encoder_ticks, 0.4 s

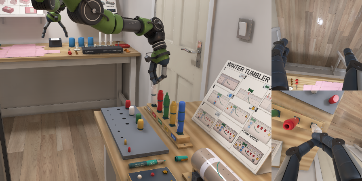R joints -20 28 55 -32 -83 -88, 604 -73 138, -6 12 -99, -37 92 14, 0, tips 0 -1 143, 12 -3 144, -12 2 146. L joints 65 31 64 -38 -110 -74, 253 741 238, 0 0 -100, -100 0 0, 126, tips 0 75 145, 12 -74 147, -12 -74 147. Torso joints 841. Base. Camera 72 -1178 519, 34 88 -33, 93 -36 2
1822,2363,2669,1680,1107,1044,0,0,-1,143,12,-3,144,-12,2,146,2788,2406,2778,1612,794,1207,126,0,75,145,12,-74,147,-12,-74,147,841,0,0,2048

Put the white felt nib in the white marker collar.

1822,2355,2703,1681,1085,1031,0,0,3,141,12,-3,144,-12,-3,143,2788,2405,2779,1612,794,1206,126,0,75,145,12,-74,147,-12,-74,147,841,0,0,2048
